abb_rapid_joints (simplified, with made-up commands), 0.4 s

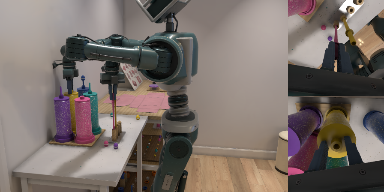R joints 96 13 -100 66 -81 84 -141, 552 -49 240, 0 1 -100, 24 -97 -1, 33. L joints 100 21 -100 125 -86 80 -137, 297 31 235, 0 1 -100, -86 -50 0, 7. Torso joints 493. Base. Camera -74 1303 587, 16 -95 -25, -99 -17 0
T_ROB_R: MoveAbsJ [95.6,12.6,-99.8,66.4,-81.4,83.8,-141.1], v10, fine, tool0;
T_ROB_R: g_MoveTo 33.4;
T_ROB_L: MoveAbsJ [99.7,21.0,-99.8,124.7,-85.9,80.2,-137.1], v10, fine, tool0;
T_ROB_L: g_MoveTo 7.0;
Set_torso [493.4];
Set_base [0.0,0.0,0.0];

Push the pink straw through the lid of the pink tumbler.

T_ROB_R: MoveAbsJ [98.7,13.7,-100.1,67.9,-79.0,85.3,-140.6], v60, fine, tool0;
T_ROB_R: g_MoveTo 43.4;
T_ROB_L: MoveAbsJ [103.9,21.4,-96.6,124.6,-80.1,82.1,-138.0], v80, fine, tool0;
T_ROB_L: g_MoveTo 0.0;
Set_base [-0.2,0.0,0.0];
